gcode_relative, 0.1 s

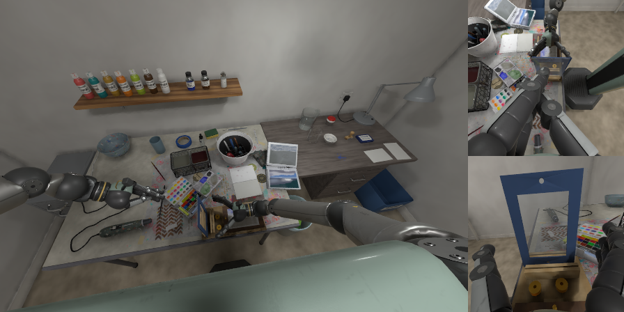R 394 39 114, 0 100 -5, 100 0 0, 126, tips 0 -89 137, 23 87 138, 0 87 139, -23 87 139. L 412 236 324, 1 -74 -68, -100 4 -6, 0, tips 0 -22 143, 23 -3 154, 0 -32 158, -23 -10 156. Base. Head -9 52. Camera 129 -9 888, 61 -9 -78, -15 -99 0

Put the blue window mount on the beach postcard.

T1 G91 G1 X1.8 Y5.7 Z-0.6 A0.1 B0.0 C-0.5 S126.1
T1 M100 (index) 0.0 -1.0 -0.7
T1 M100 (middle) 0.0 -1.3 0.2
T2 G91 G1 X0.0 Y-0.3 Z0.1
